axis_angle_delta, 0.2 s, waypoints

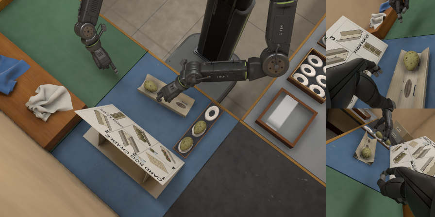R 553 -201 92, 0 0 -100, 24 97 0, 0, tips 27 66 79, 24 92 102, 5 34 54, -8 32 49, -18 31 46. L 490 95 95, 1 0 -100, -88 47 0, 64, tips 13 -1 105, 20 -77 105, 5 -77 105, -8 -34 56, -18 -33 50. Base. Camera 890 391 1419, -24 -20 -95, -64 77 1

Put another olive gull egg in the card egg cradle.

right thumb: 0.0 0.0 0.0; index: 0.0 0.0 0.0; middle: 0.0 -0.1 0.0; ring: 0.0 0.0 0.0; little: 0.0 0.0 0.0
left position: 0.1 2.7 0.1; rotation: -0.04 0.05 -1.00 8.5; thumb: 0.0 0.0 0.0; index: 0.0 0.0 0.0; middle: 0.0 0.0 0.0; ring: 0.0 0.0 -0.1; little: 0.0 0.0 0.0
base: 0.0 0.0 0.0
